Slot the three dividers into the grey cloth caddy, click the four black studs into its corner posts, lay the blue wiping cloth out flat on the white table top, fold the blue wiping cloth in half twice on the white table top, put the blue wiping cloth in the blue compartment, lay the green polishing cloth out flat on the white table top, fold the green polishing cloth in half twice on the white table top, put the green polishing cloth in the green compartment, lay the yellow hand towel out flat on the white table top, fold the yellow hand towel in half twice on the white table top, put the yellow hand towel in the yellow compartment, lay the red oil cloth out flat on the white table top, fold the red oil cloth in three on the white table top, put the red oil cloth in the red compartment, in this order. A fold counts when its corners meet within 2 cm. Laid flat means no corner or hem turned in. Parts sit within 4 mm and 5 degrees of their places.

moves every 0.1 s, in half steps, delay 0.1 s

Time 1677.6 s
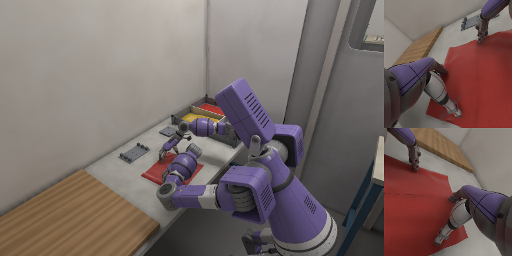C532 R461735539499600500408499461096t515488623i521605625m504607625r488607622e555685538 L471735494498600500600502504096t515513623i521395625m504394625r487393622e473694424

R498516500 L502516500e498494498
R500512498 L502512500
R502510498 L500508500e496488499
hold
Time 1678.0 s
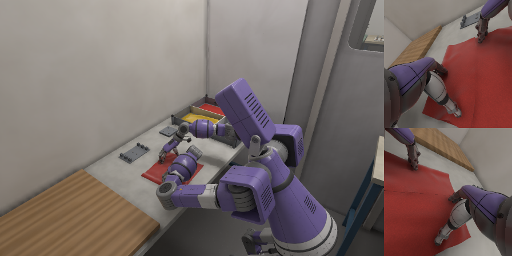C532 R461738539499600500408499461096t515488623i521605625m504607625r488607622e554686538 L471738494498600500600502504096t515513623i521395625m504393625r487393622e472693424

R500506500m500499500
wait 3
Rm500499501
Lt500499501
hold
